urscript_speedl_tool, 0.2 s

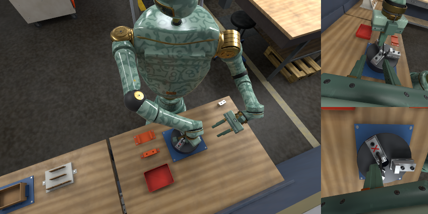R 145 902 241, 0 100 0, -57 0 82, 0. L 294 833 274, -80 49 -33, -38 1 93, 42. Base. Camera 1029, -1 89 45, 100 1 0

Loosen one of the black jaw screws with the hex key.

speedl(in_tool([0.005, 0.120, -0.003, 0.01, 0.01, 0.88]), a=5) # right
rq_move(254) # right
speedl(in_tool([0.000, 0.000, 0.000, 0.00, 0.00, 0.00]), a=5) # left
rq_move(159) # left
set_base([0.000, 0.000, 0.00])
